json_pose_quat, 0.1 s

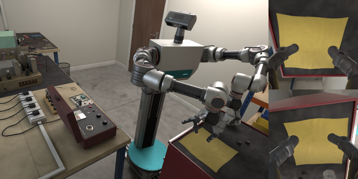R 626 -182 1123, 3 1 -100, -97 -23 -3, 50, tips 0 -35 145, 23 102 129, 0 33 146, -23 102 129. L 567 39 1123, 3 1 -100, 97 24 3, 50, tips 0 35 145, 23 -103 129, 0 -33 146, -23 -103 129. Base. Camera 1052 -792 1682, -78 39 -48, 39 92 11
{"right": {"position": [0.626, -0.182, 1.123], "rotation": [0.013, -0.785, 0.620, -0.009], "gripper": 0.050, "thumb": [0.000, -0.035, 0.145], "index": [0.023, 0.102, 0.129], "middle": [0.000, 0.033, 0.146], "ring": [-0.023, 0.102, 0.129]}, "left": {"position": [0.567, 0.039, 1.123], "rotation": [0.010, 0.618, 0.786, 0.014], "gripper": 0.050, "thumb": [0.000, 0.035, 0.145], "index": [0.023, -0.103, 0.129], "middle": [0.000, -0.033, 0.146], "ring": [-0.023, -0.103, 0.129]}, "base": [0.000, 0.000, 0.000]}

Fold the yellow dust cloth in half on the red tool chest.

{"right": {"position": [0.625, -0.181, 1.119], "rotation": [0.013, -0.786, 0.618, -0.009], "gripper": 0.049}, "left": {"position": [0.567, 0.039, 1.119], "index": [0.023, -0.103, 0.128], "ring": [-0.023, -0.103, 0.128]}}
